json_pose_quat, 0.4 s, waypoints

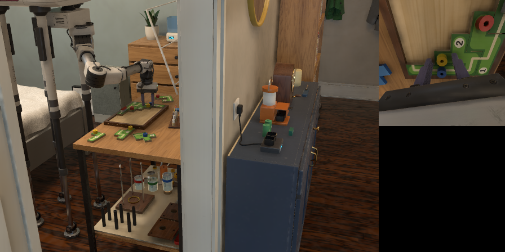R 570 83 20, 0 0 -100, -97 -24 0, 42. Base. Camera 1566 -1974 820, -32 87 -38, 94 34 -1
{"arm": {"position": [0.570, 0.083, 0.020], "rotation": [0.000, 0.787, -0.617, 0.000], "gripper": 0.042}, "base": [0.000, 0.000, 0.000]}

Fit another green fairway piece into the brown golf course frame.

{"arm": {"position": [0.579, 0.102, 0.058], "rotation": [0.000, 0.782, -0.624, 0.000]}}
